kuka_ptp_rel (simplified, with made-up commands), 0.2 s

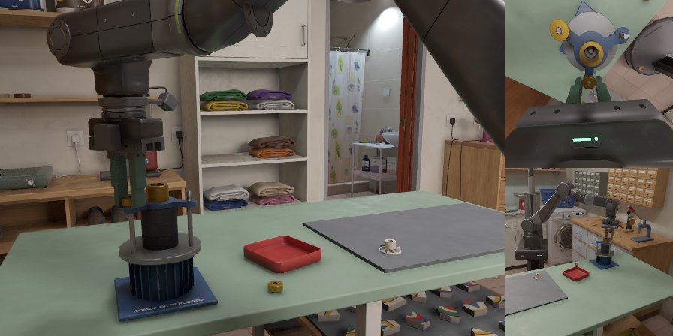R joints -59 53 39 0 88 -91, 463 544 175, 0 0 -100, -50 -86 0, 25. Torso joints 430. Camera -165 350 318, 99 1 -16, 1 -100 -1

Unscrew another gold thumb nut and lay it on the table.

PTP_REL {A1 0.00, A2 -0.11, A3 0.19, A4 -0.02, A5 -0.14, A6 -14.71}
GRIP(20.5)
